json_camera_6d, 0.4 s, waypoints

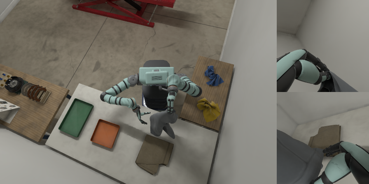R 80 224 1333, 94 23 26, -28 94 18, 81, tips 13 -10 103, 18 89 104, 3 89 105. L 182 110 915, -7 99 8, 14 -7 99, 0, tips 14 -34 105, 17 -44 105, 3 -38 106. Base. Camera 1580, -10 -36 -93
{"right": {"position": [0.080, 0.224, 1.333], "rotation": [0.201, 0.238, -0.950, -0.279, 0.944, 0.177], "gripper": 0.081, "thumb": [0.013, -0.010, 0.103], "index": [0.018, 0.089, 0.104], "middle": [0.003, 0.089, 0.105]}, "left": {"position": [0.182, 0.110, 0.915], "rotation": [-0.987, -0.077, 0.139, 0.145, -0.073, 0.987], "gripper": 0.000, "thumb": [0.014, -0.034, 0.105], "index": [0.017, -0.044, 0.105], "middle": [0.003, -0.038, 0.106]}, "base": [0.000, 0.000, 0.000]}

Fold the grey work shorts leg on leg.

{"right": {"position": [0.113, 0.234, 1.340], "rotation": [0.200, 0.237, -0.951, -0.280, 0.944, 0.176], "gripper": 0.081, "thumb": [0.013, -0.011, 0.103], "index": [0.018, 0.088, 0.105], "middle": [0.003, 0.089, 0.105]}, "left": {"position": [0.183, 0.109, 0.915], "rotation": [-0.987, -0.078, 0.139, 0.144, -0.073, 0.987], "gripper": 0.000, "thumb": [0.018, -0.068, 0.084], "index": [0.016, -0.024, 0.094], "middle": [0.005, -0.027, 0.099]}, "base": [0.000, 0.000, -0.001]}
